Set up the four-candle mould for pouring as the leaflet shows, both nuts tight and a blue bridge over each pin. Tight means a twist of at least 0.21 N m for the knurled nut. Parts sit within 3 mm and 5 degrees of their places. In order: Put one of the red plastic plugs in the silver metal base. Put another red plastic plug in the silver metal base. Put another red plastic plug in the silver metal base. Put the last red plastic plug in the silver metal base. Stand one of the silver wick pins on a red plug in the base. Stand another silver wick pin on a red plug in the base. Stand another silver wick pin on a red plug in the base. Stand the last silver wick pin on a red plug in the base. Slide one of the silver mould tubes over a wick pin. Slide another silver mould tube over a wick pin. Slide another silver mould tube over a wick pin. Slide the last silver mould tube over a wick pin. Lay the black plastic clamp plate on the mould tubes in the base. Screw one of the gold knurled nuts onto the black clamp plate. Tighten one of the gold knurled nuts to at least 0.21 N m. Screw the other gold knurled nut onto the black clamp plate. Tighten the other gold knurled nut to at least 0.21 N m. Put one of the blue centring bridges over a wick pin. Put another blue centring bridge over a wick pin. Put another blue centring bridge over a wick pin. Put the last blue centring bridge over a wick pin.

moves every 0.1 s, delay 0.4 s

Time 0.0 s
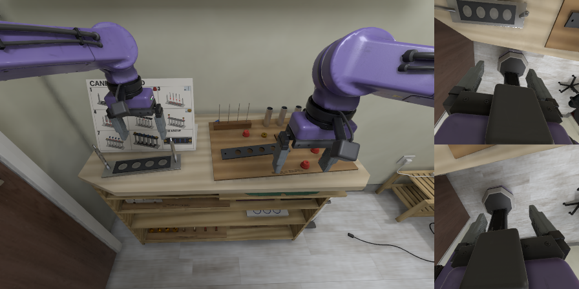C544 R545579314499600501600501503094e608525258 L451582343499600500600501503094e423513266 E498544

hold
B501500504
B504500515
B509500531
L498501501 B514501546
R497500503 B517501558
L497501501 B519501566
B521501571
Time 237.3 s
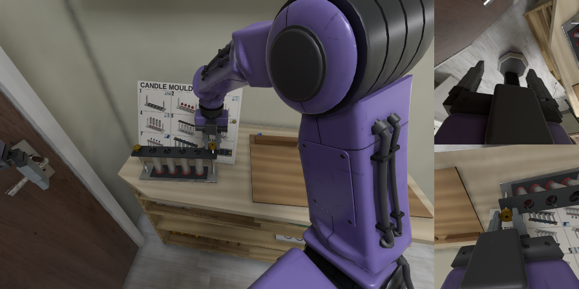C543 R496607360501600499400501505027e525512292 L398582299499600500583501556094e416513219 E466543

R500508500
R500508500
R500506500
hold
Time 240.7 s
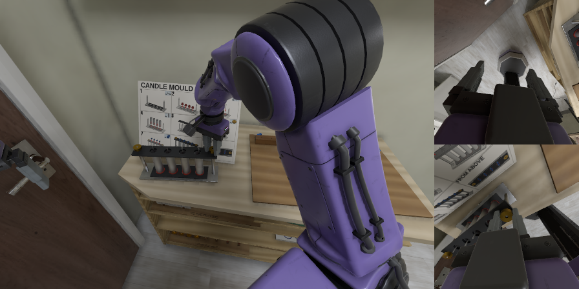C543 R496612361500600500573500431027e517515291 L398582299499600500583501556094e416513219 E466543

R502500502500564500500
R502500502500553500500
R502500501500535500500
R502500501500519499515
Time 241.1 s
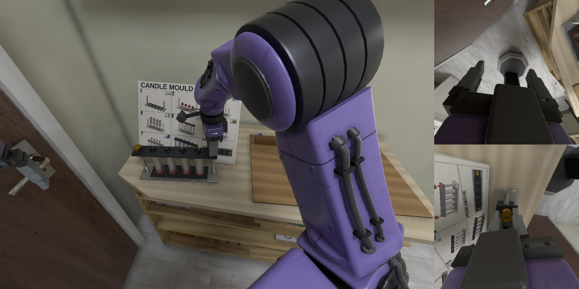C543 R496612360501600500501500400027e517515291 L398582299499600500583501556094e416513219 E466543

R502500500500508499510
R502500500500501500500
R501500499500489500500
R500500499500475500500
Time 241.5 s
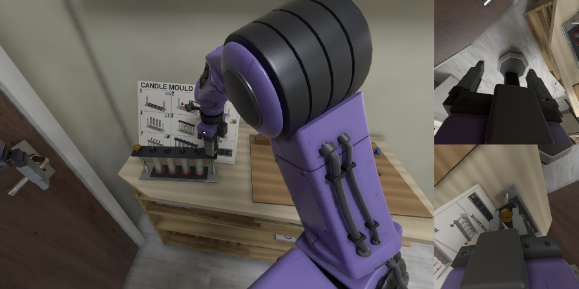C543 R496612360501600500449500414027e514516289 L398583299499600500583501556094e416513219 E466543

R500500499500457500500
R500500500500443500500
R500499501500434500500
R500499501500429501500
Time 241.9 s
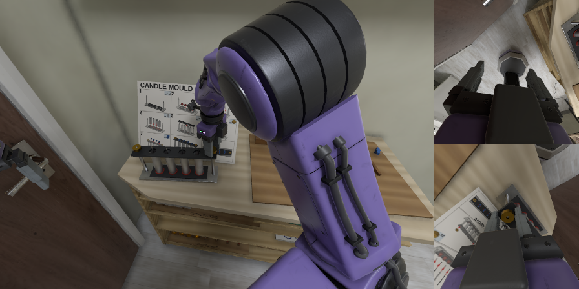C543 R497612360501600500451500413037e514515289 L398583299499600500583501556094e416513219 E466543

R499500500500428501500
R500500500500428501500
R500500499500428500500
R501499500500427500500e536500519
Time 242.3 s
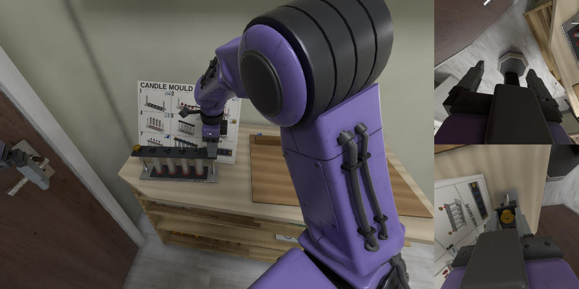C543 R497612360501600500509500400037e522513293 L398583299499600500583501556094e416513219 E466543

R500499500500427500500
R500500500500427500500
R500500500500428501500
R499500500500428501500e536509523
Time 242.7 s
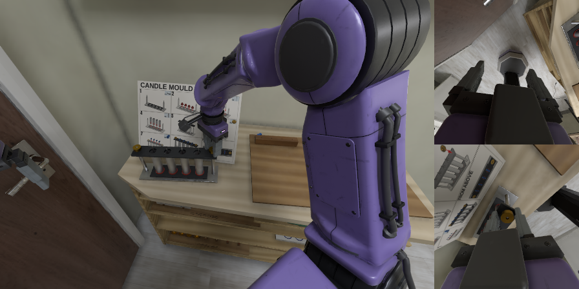C543 R496612360500600501577500436037e532512299 L398583299499600500583501556094e416513219 E466543

R499500500500428501500
R500500500500428500500
R500500500501428500500e534517523
R500500500501428500500
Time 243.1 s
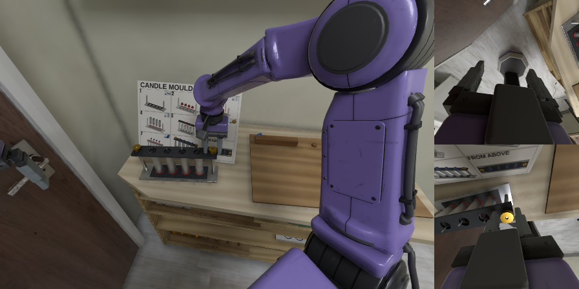C543 R496612360499600500599501511037e543514305 L398582299499600500583501556094e416513219 E466543

R500500500500428500500
R500500500500428500500
R500499500500428500500
R500500500500428500500e526527520
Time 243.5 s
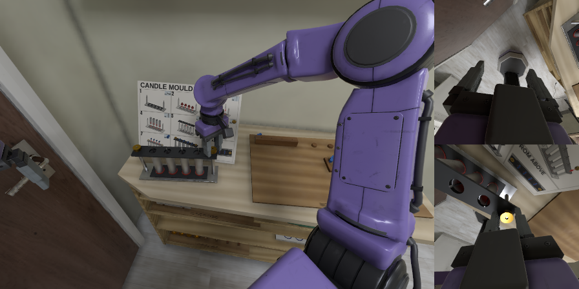C543 R496612360499600500562501578037e554519313 L398583299499600500583501556094e416513219 E466543

R500500500500428500500
R501500500500428501500
R501500501500428501500
R501500500500428501500
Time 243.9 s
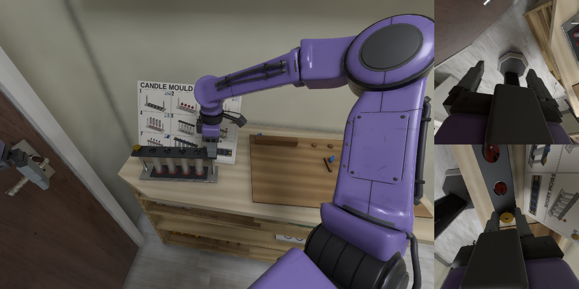C543 R496612360499600499488501599037e562526319 L398583299499600500583501556094e416513219 E466543

R500500500500427500500
R500500500500429500500e512525513
R500500500500437500500
R500500501500449501500
